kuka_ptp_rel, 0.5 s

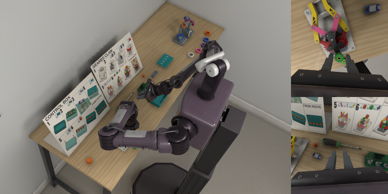R joints 34 72 -90 120 14 -38 -110, 434 -215 118, 69 17 -71, 23 -97 -1, 19. L joints 74 22 -110 100 -67 -19 -43, 364 56 84, 0 0 -100, -50 -87 0, 35. Torso joints 862. Base. Camera 35 914 1674, 18 -58 -79, -88 -45 13

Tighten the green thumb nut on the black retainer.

R: PTP_REL {A1 0.06, A2 0.11, A3 0.05, A4 0.14, A5 -0.14, A6 -0.04, A7 0.09}
L: PTP_REL {A1 -6.34, A2 2.00, A3 8.00, A4 -0.71, A5 -5.20, A6 -4.46, A7 60.47}
SET_torso({t1 -0.9})
